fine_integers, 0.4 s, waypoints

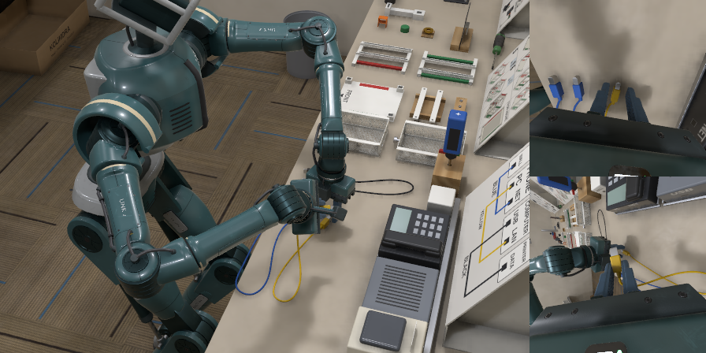R 472 -128 182, 15 75 -65, 25 -66 -71, 15. L 458 32 28, 0 0 -100, 97 -26 0, 30. Base. Camera 753 -1365 1293, -24 74 -63, 95 31 0
47204,-12808,18229,-22823,-2183,-3001,1492,45765,3234,2844,-24929,-19119,35,2992,0,0,0

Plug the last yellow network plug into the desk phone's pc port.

47175,-12808,18243,-22821,-2181,-3013,0,45787,3215,1675,-24957,-19073,37,2992,-10,-3,0
